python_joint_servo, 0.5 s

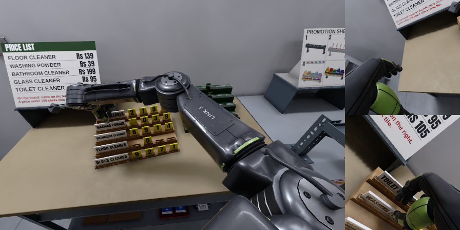R joints 95 9 -103 61 58 -80 77, 656 -89 145, -1 -18 -98, 93 -36 6, 17, tips 15 31 124, 24 63 125, 7 63 126, -10 41 66, -21 39 59. L joints 97 63 -60 115 79 -98 48, 450 277 335, 0 0 -100, -100 0 0, 96, tips 15 12 123, 21 -106 124, 4 -106 125, -13 -107 122, -28 -104 102. Torso joints 410. Base. Head -36 40. Camera 93 -48 569, 62 -45 -64, -59 -81 0
right.servo_j([1.661, 0.150, -1.795, 1.072, 1.018, -1.400, 1.339])
right.gripper.move(0.017)
right.move_thumb(0.015, 0.031, 0.124)
right.move_index(0.024, 0.063, 0.125)
right.move_middle(0.007, 0.063, 0.126)
right.move_ring(-0.010, 0.041, 0.066)
right.move_little(-0.021, 0.039, 0.059)
left.servo_j([1.693, 1.099, -1.055, 2.012, 1.380, -1.704, 0.841])
left.gripper.move(0.096)
left.move_thumb(0.015, 0.012, 0.123)
left.move_index(0.021, -0.106, 0.124)
left.move_middle(0.004, -0.106, 0.125)
left.move_ring(-0.013, -0.107, 0.122)
left.move_little(-0.028, -0.104, 0.102)
torso.move(0.410)
base.move(0.000, 0.000, 0.000)
head.move(-0.625, 0.698)

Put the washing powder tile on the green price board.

right.servo_j([1.640, 0.157, -1.800, 1.080, 1.001, -1.383, 1.346])
